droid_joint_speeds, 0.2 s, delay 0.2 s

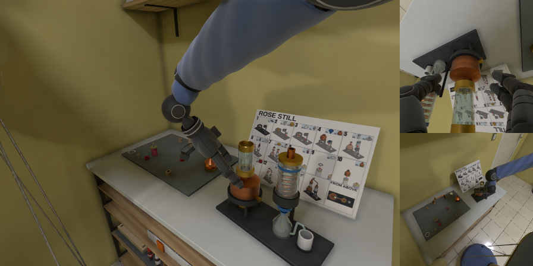R joints 53 62 -91 122 -72 -67 95, 578 -436 170, 45 -35 -82, 62 78 1, 109, tips 0 -66 177, 15 65 178, -15 65 178. Torso joints 940. Base. Camera 102 -747 535, 68 62 -38, 65 -75 -5

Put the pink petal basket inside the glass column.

[0.12, -0.01, 0.15, 0.00, -0.09, 0.72, -0.24, 0.36, 0.000, 0.014, 0.000, 0.000, -0.020, 0.000, 0.000, -0.022, 0.000, -0.004, 0.000, 0.000, 0.00]
